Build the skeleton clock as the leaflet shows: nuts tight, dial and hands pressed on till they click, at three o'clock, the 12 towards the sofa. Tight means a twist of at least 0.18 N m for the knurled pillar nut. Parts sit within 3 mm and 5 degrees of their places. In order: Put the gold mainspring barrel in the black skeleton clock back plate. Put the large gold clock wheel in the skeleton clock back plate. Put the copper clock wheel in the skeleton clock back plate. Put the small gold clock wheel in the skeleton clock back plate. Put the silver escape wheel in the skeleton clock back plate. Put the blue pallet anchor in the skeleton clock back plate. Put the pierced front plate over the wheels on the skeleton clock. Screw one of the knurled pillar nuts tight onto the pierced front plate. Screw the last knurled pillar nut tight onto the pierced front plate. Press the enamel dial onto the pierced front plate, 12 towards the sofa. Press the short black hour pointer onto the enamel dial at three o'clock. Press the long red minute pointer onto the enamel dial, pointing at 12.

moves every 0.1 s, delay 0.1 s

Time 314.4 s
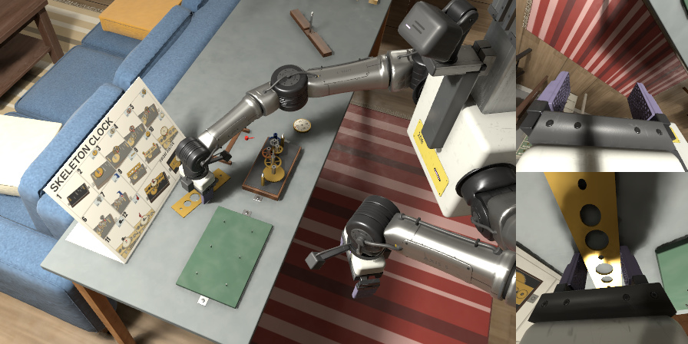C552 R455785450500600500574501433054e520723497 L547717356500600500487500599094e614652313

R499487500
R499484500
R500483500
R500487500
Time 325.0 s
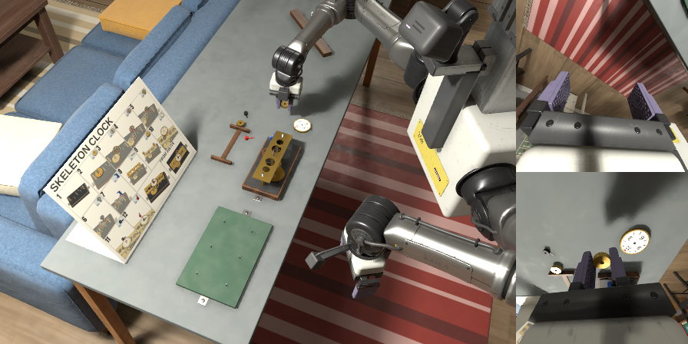C552 R520768522500600501600500490025e568709585 L547717356500600500487500599094e614652313

R497488462499459500500e471493482
R497488462500460500500
R497489461500460500500
R497489461500460500500
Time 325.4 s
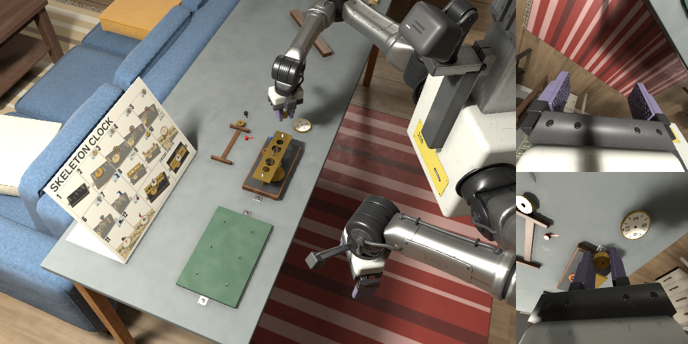C552 R519763506500600501588500548025e555707576 L547717356500600500487500599094e614651313

R498493465500465500500
R498496473500472500500
R499500483500482499500
hold
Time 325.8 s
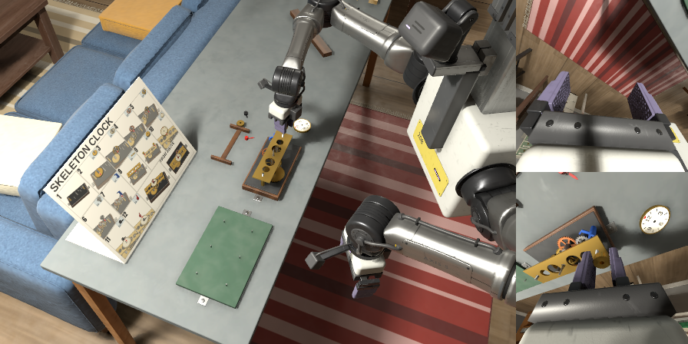C552 R518760493500600501556499583025e546706568 L547717356500600500487500599094e614651313

R500500498
hold
R500500500500500501500
hold
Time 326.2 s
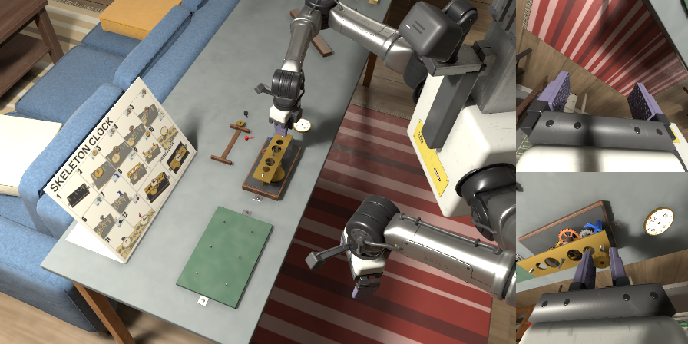C552 R518761492500600501554499584025e546706568 L547717356500600500487500599094e614652313

hold
R500505500
R500510500499499499500
R500513500
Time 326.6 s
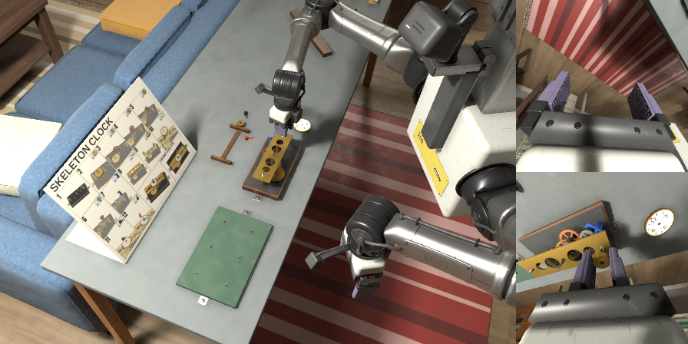C552 R518762492500600501554500584025e546707568 L547717356500600500487500599094e614652313

R500512501500503500500
R500507500500520501500e500500500
R500503500500537500500e500500500
R500501500500546500500
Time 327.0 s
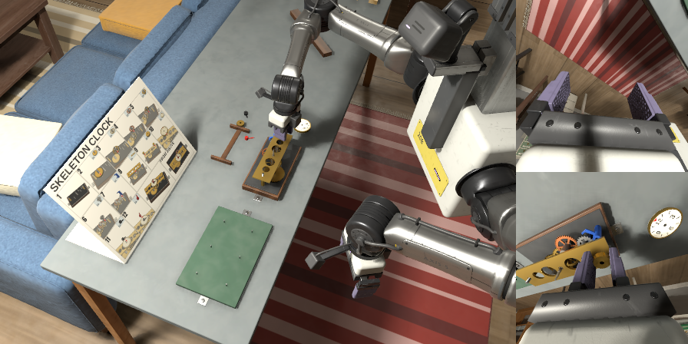C552 R518766492500600500568500573025e546708568 L547717356500600500487500599094e614652313

R500501500500545500500
R500501500500529500500
hold
hold
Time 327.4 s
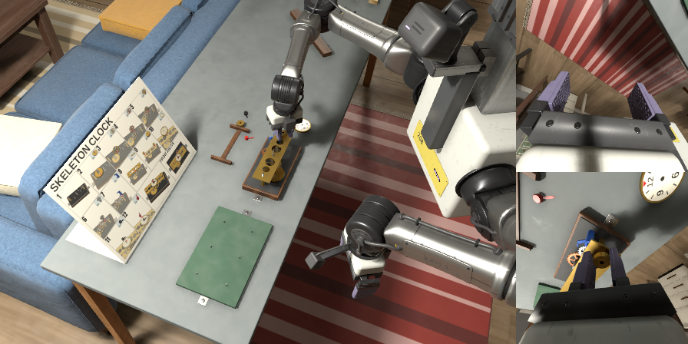C552 R517766492500600500595500531025e546709568 L547717356500600500487500599094e614652313

hold
R500501500500500500514
hold
R504501495
R509502485e491497490
R508502493499499499504
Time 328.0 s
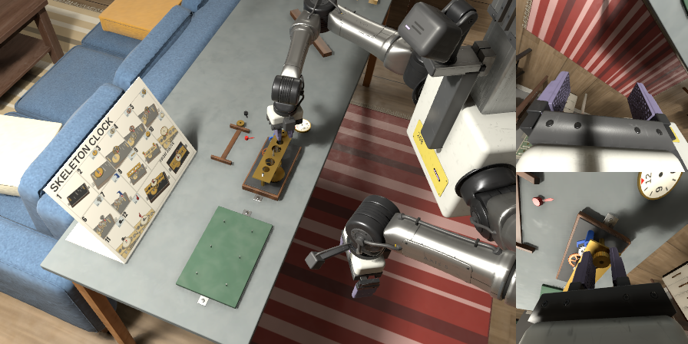C552 R519766489500600500595500530035e544709566 L547717356500600500487500599094e614652313

R496500522500500500492
R487500536
R486500522500500500500
R495500491
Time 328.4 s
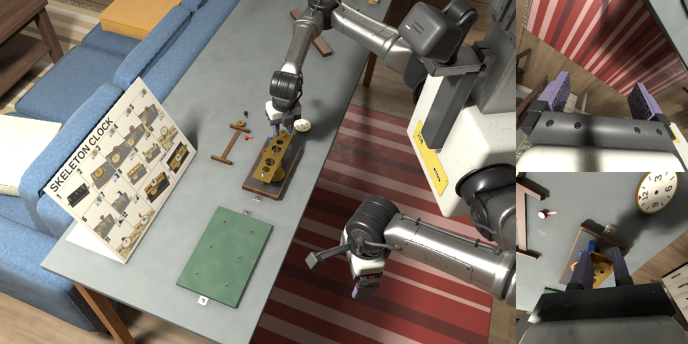C552 R516766498500600500595500530027e549709571 L547717356500600500487500599094e614652313

R506500464
R512500461
R512499478
R505499507e507498508
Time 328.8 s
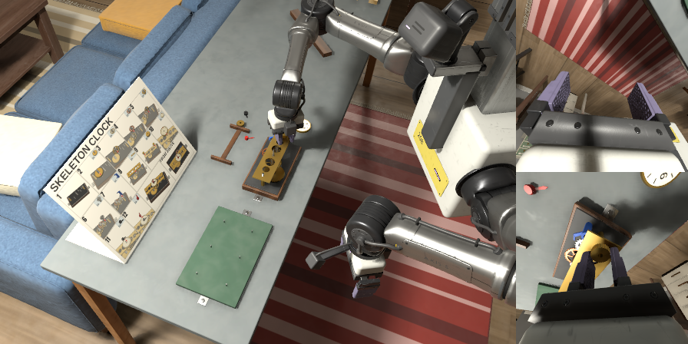C552 R519766486500600500595500531027e542709564 L547717356500600500487500599094e614652313

R495500535e523497524
R488500540e524497524
R489501523
R496501493
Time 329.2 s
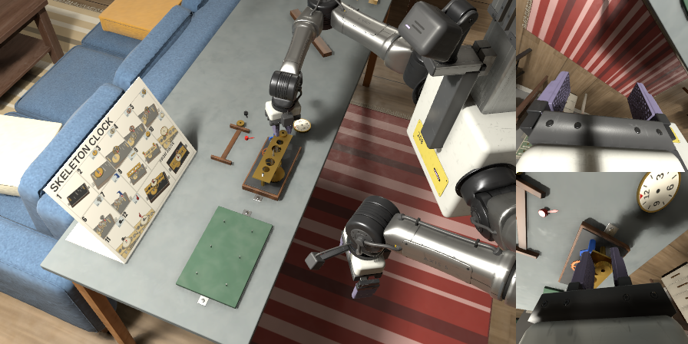C552 R515767498500600500595500530027e549708571 L548717356500600500487500599094e614652313

R505500464
R512500461
R512499478
R505499507
